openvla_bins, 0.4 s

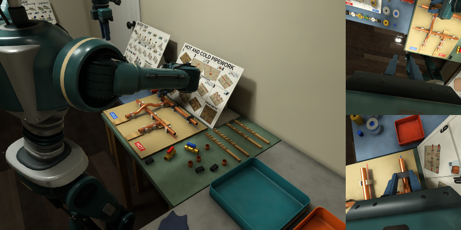R -55 -114 1248, -31 44 84, 82 -32 47, 30. L -298 -351 1049, 0 82 58, 57 48 -67, 30. Base. Camera 683, 1 -82 -58

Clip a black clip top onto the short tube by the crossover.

128 133 132 128 128 128 0 128 128 128 128 128 128 70 128 128 128
